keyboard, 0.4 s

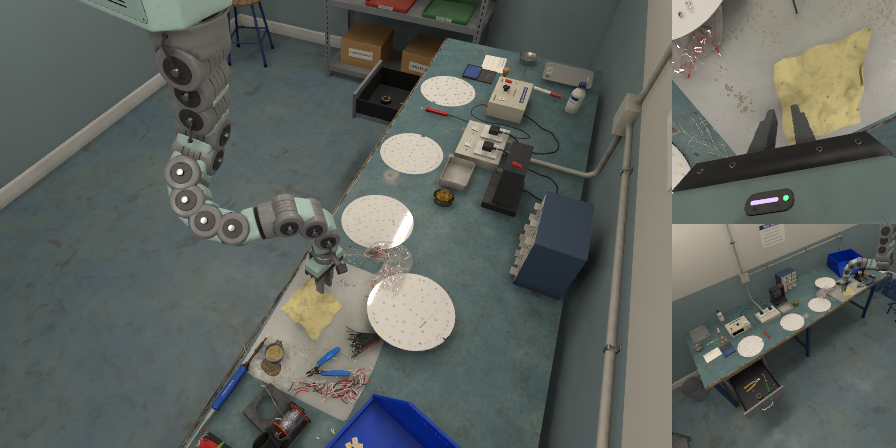R -40 1141 736, -3 100 -2, -65 -4 -76, 24. Base. Camera 1939, 0 76 65, 100 0 0

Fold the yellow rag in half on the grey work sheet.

> a1 f21 s3 e2
